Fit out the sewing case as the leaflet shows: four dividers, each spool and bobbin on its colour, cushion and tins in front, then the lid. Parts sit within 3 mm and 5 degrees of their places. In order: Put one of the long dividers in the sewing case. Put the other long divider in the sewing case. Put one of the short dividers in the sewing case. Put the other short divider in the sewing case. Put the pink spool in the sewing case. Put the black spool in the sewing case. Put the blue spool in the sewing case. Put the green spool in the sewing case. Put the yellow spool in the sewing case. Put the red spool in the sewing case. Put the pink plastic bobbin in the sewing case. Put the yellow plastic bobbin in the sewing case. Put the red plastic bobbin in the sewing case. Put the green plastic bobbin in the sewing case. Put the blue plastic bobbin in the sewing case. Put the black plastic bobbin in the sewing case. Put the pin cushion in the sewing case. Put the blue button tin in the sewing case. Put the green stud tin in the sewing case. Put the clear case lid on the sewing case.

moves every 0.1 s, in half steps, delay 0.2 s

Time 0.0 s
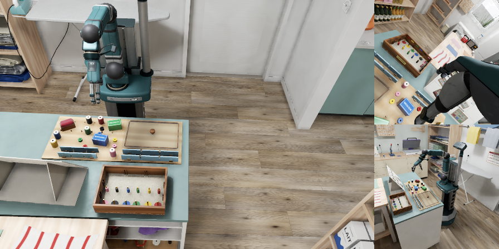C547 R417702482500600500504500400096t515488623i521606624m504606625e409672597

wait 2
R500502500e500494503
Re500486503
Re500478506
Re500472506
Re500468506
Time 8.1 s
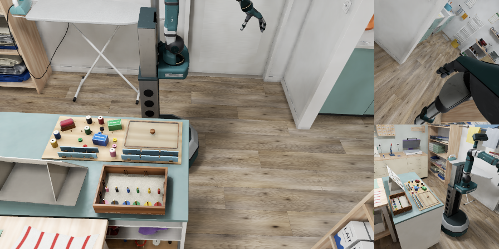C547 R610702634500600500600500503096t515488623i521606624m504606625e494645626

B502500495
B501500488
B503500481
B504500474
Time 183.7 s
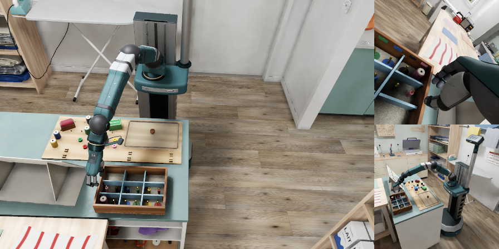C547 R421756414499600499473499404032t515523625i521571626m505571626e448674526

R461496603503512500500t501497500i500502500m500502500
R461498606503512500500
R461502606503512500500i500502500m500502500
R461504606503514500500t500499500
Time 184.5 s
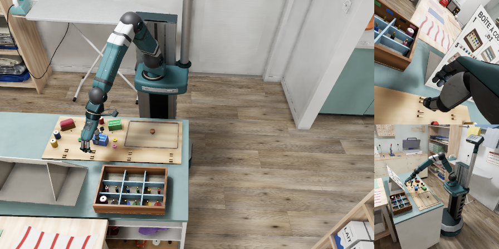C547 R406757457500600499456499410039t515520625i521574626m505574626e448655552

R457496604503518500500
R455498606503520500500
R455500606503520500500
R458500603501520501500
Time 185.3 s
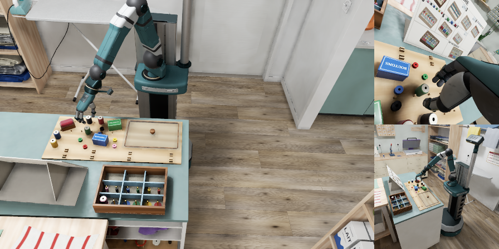C547 R391757498500600499433499426040t515519625i521574626m505574626e452647574

R486544531
R491548514
R496544507500502500500
R500532503
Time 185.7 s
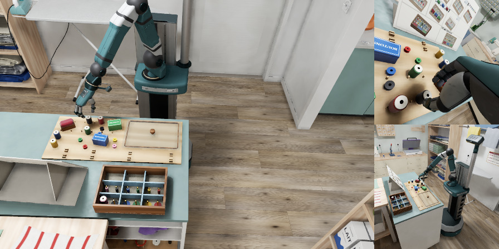C547 R388763507500600500428500430040t515519625i521574626m505574626e449648572

R500522500
hold
hold
R500500500
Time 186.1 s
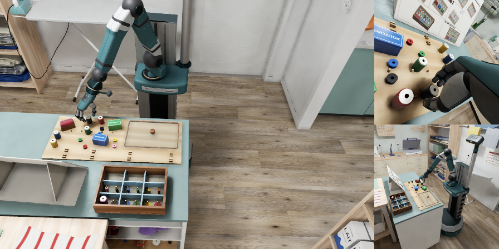C547 R388769508500600500428500431040t515519625i521574626m505574626e446649569

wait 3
R500500497t500506500i500494500m500494500
hold
Ri500494500m500494500
Rt500505500i500494500m500494500
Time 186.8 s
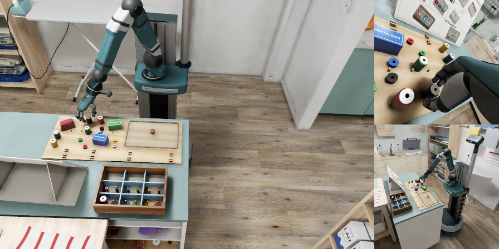C547 R388770507500600500428500431035t515522625i521571626m505571626e446649569

Rt500505500i500494500m500494500
Rt500505500i500494500m500494500
Rt500500499i500494499m500499499
Rt500504499i500497499m500498499
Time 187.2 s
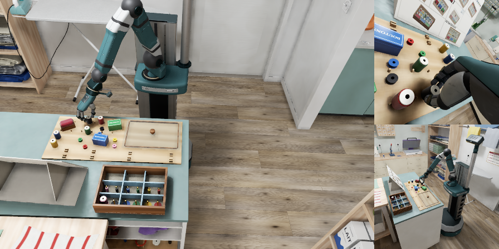C547 R388770507500600500428500431023t516527625i521564626m505565626e446649569

R500500500t500509497i500496498m500497498
Rt501512498i500496499
Rt501509498i500496499
hold
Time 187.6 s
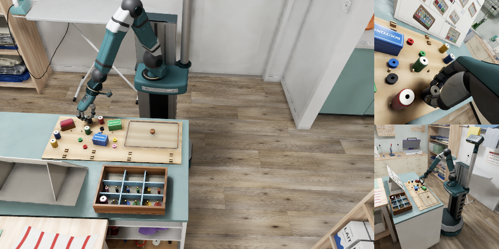C547 R388770507500600500428500431021t515527624i521563625m504564626e446649569

Rm500496499
hold
hold
R499490499
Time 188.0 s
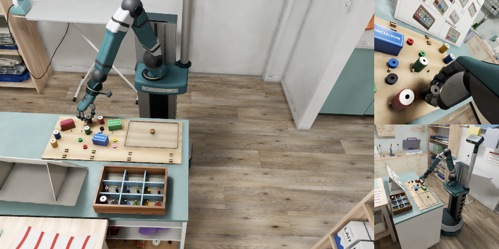C547 R388770507500600500428500431021t516528624i521563626m504565626e446649569

R499478499
R500462500
R503448500500498500500
R503438494
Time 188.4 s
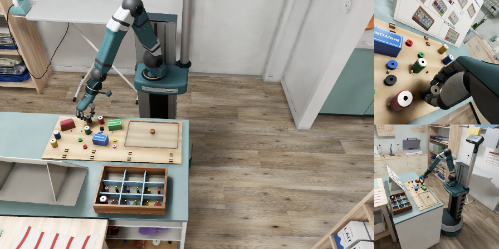C547 R387767507500600500428500431021t516528624i521563626m504564626e449648572

R504436487500496500500
R512452469500492500500
R523472449500488500500
R534490427500482500500
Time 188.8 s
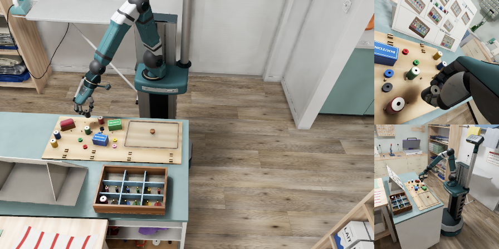C547 R388754505500600500429500429021t516528624i521563626m504564626e455646577

R542496411500480500500
R546498404500478500500
R549500404500478500500t500509498i500494498
R552502401500478500500t500510498
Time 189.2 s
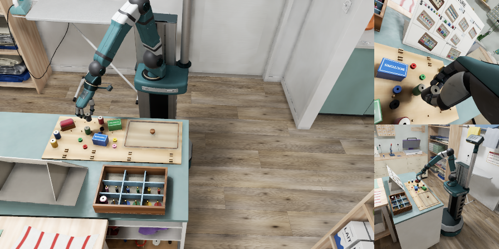C547 R395752490500600500439500421021t516528624i521563626m504564626e453647571

R550502397499480499500t500511497i499493498m500495498
R550504394499482499500
R552504393497482500500
R552502393497482500500
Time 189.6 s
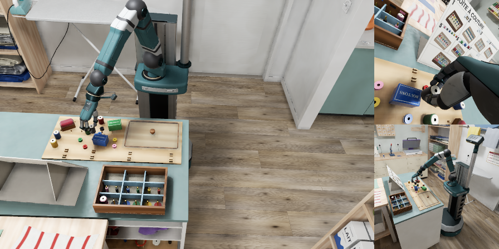C547 R404752471500600501452501412020t516528624i521562625m504564626e450651560

R552502393499482499500
R550500394499484499500
R550500394497486500500
R550500394497486500500
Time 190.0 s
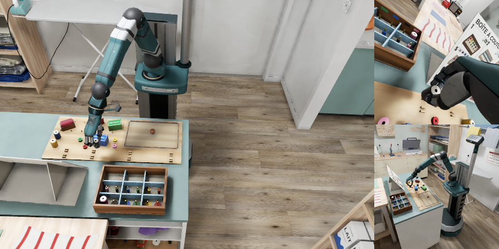C547 R414752449500600501463501407020t516528624i521563625m504564626e450657546

R552502396499486501500
R549502398499486501500
R547500403497488500500
R547498403499490499500
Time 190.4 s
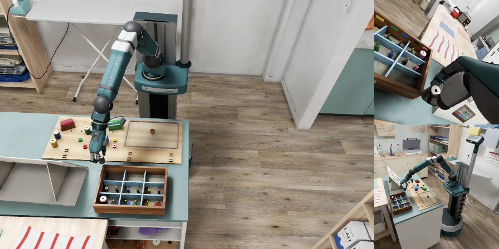C547 R424752428500600501473501404020t516528624i521563625m504564626e451667533

R547498403499490499500
R543498407497490500500
R539498414497492500500
R530502425497494500500
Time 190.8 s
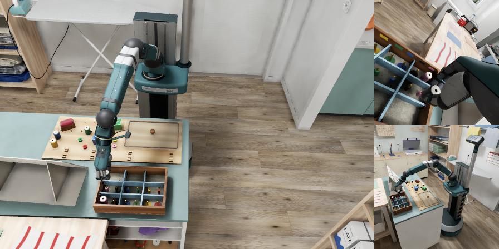C547 R433752408500600501480501402020t516528624i521562625m504564626e452681519

R523512441500496500500
R514524463499496501500
R509534483497498500500
R506530494
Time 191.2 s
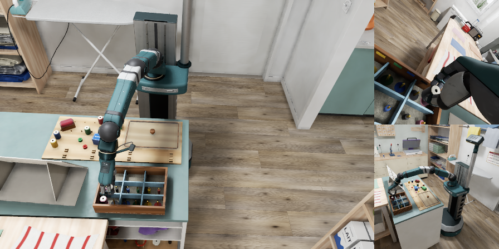C547 R439753394500600501484501401020t516528624i521562625m504564625e453699510

R501522499
R500510500
hold
hold
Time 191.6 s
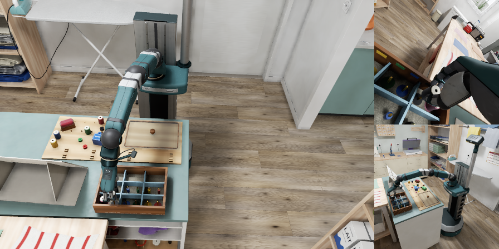C547 R440759393500600500485500401020t516528624i521562625m504564625e454700509

R500500500
Rt499510498
R500504500
R501508499
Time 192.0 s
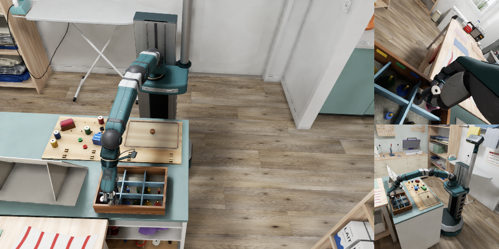C547 R440759393500600500485500401020t515528624i521562625m504564625e454700509

R501510499
R501510499
R500514500
R500516500
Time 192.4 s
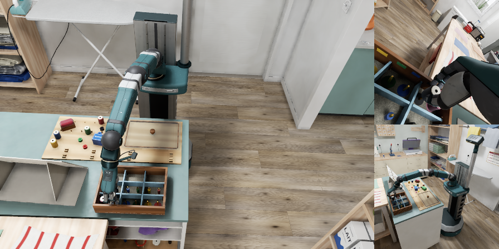C547 R440761392500600500485500401020t514528624i521562625m504564625e454701509

R501518501
R501514501
R500508500
R500504500
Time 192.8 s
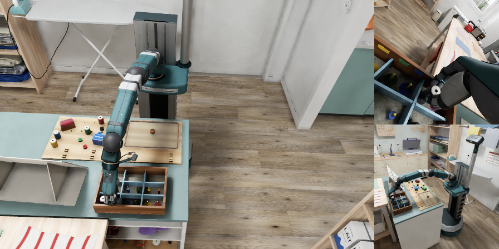C547 R440764392500600500485500401020t514528624i521562625m504564625e454701509

Rt501511497
hold
Rt501508498i500496499m500497499
Rt500503500i500499500m500499500
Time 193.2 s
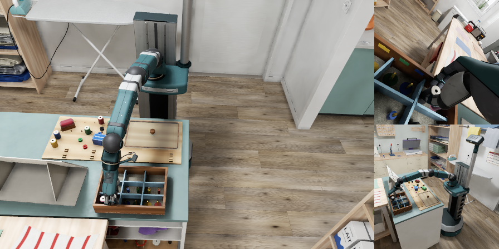C547 R440765392500600500485500401020t514528624i521562625m504564625e454701509

Rt500499500i500501500m500501500
Rt500497500i500503500m500503500
Rt500497500i500503500m500504500
hold
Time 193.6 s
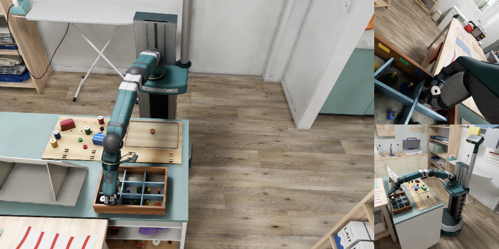C547 R440765392500600500485500401023t515525625i521563625m504564625e454701509

hold
Rm500504501
Rt500501500m500505501
hold
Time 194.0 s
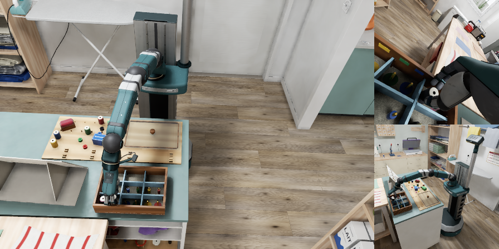C547 R440765392500600500485500401026t514524625i521565626m504565625e454701509

Rm500505501
Rm500505502
Rm500506502
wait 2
R499494499
R499484499m500506502
